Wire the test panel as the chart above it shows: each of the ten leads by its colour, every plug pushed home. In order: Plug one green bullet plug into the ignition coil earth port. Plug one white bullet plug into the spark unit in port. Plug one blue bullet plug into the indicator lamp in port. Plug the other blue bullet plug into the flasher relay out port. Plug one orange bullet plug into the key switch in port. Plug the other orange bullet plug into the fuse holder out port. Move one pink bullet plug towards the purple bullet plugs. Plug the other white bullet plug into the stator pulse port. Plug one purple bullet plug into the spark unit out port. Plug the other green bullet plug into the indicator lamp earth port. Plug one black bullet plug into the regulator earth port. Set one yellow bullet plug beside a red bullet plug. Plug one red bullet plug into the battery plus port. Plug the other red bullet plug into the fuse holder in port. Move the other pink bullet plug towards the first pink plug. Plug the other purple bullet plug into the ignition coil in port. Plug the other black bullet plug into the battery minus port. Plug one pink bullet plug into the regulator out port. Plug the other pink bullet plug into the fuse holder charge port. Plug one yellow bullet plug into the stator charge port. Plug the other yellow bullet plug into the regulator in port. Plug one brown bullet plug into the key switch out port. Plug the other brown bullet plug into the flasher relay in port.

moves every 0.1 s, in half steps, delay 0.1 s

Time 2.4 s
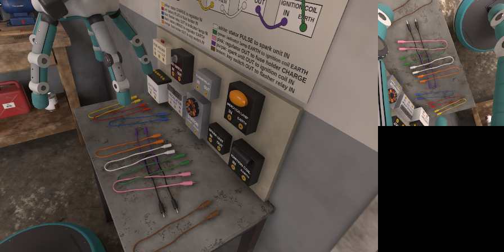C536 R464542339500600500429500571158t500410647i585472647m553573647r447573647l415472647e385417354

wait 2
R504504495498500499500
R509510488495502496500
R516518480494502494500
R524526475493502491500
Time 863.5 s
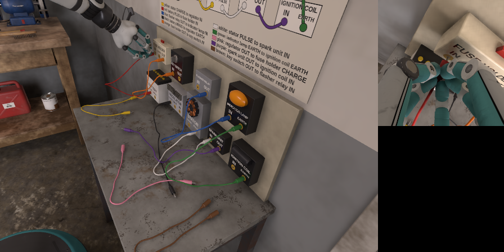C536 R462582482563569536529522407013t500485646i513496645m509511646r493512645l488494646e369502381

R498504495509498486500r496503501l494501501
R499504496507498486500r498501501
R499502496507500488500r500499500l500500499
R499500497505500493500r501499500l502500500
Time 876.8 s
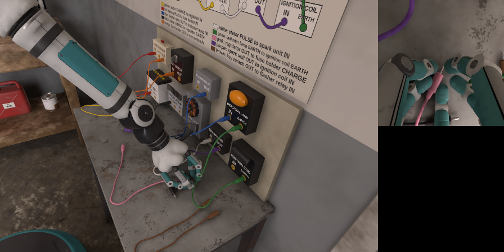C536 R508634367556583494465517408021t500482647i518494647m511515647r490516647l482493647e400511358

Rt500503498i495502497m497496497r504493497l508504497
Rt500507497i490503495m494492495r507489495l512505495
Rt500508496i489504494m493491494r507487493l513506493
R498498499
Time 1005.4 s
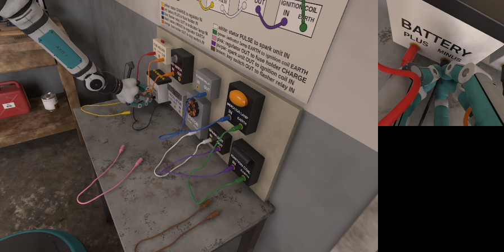C536 R463626468564556552528546416005t500490647i509497646m505508647r494510647l489495648e382510389

hold
R496498494t500508495i489503493m493489492r507489492l512506492
Rt500505497i494502496m496493495r504493495l508504495
R493496491t500498499i502499499m502501498r499500498l500501498
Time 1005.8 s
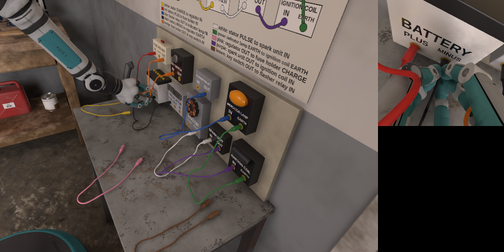C536 R463626468564556552528546416006t500489647i510497646m505508647r494510647l489495647e382510388

R489494490t500499500i501499500m501501499r499500500l500502499
R488484487t500496500i504499500m504504500r497502500l497501499
R488476487t500493500i506498500m505506500r494505500l493500499
R485476484t500491500i509497500m507508500r492509499l489498499
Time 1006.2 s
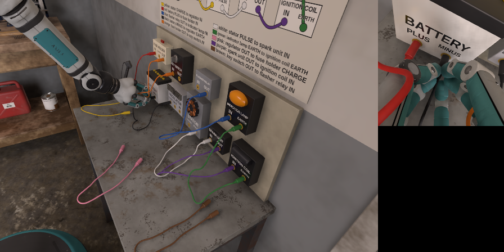C536 R461624467564556552528546416012t500486647i513496646m507511646r492512647l486495647e380509387

R480480480t500492500i508497500m505507500r493508499l490498499
R469480474499500502500r497505501l495498501
R457480465r500501501l499499501
R450482461499498504500
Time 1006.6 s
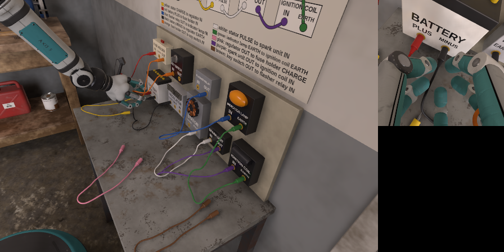C536 R455620462564557552528546416030t500477647i521493646m513518646r485520646l477493646e376505382

R450486461
R450488461499500504500
R453488460496498505500
R464486453489494502500
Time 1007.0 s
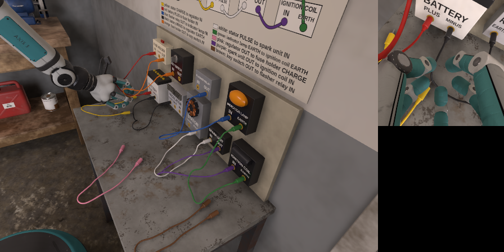C536 R444617454562559552528546416030t500477647i522493646m513518646r486519647l478493647e368499374

R477486447481492500500
R489486441477490500500
R501488439472486501500
R513492439472486501500
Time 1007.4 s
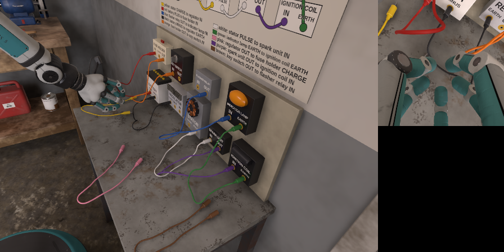C536 R439615442558567547534533412030t500477647i522493646m513519646r486519647l478493647e360495364

R524496440476488502500
R530500441479486505500
R532500441481486506500
R531500439483486505500
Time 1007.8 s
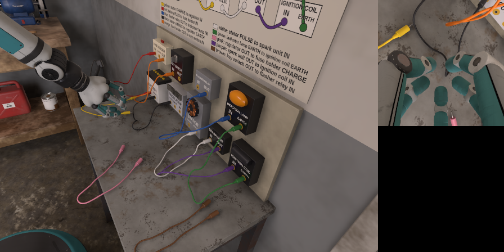C536 R444614429551576540543518412030t500477647i522493646m513519646r486519647l478493647e357494358

R531498439485486505500
R531502439489486507500
R531510439494484506500
R530512441495484507500
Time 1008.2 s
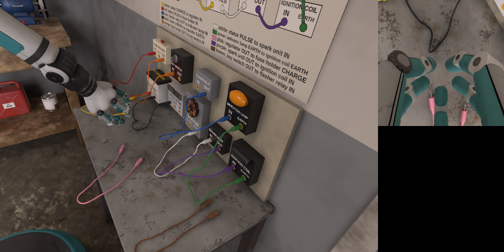C536 R450615416543582538552512415030t500477647i522493646m513519646r486519647l478493647e358494355

R530510441496484505500
R530510441499484504500
R530510441503484503500
R527512442506484502500
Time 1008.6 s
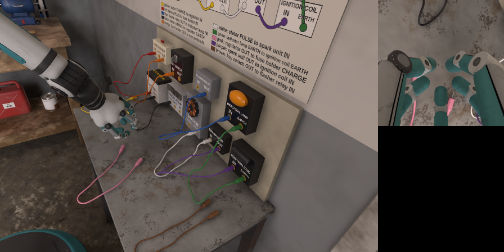C536 R456617404535583542562513423030t500477647i522493646m513519646r486519647l478493647e363495354

R525516441508484501500
R523518442511484498500
R523520442512486496500
R519520447512488496500
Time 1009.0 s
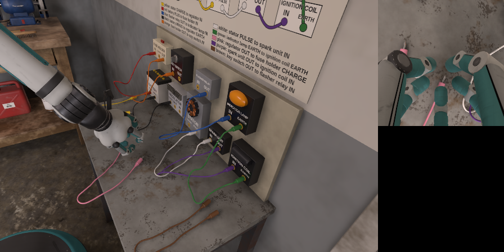C536 R462621391530580553571519432030t500477647i522493646m513519646r486519647l478493647e372497352

R517520453513490494500
R513516464511492493500
R506510477506496496500
R502504488
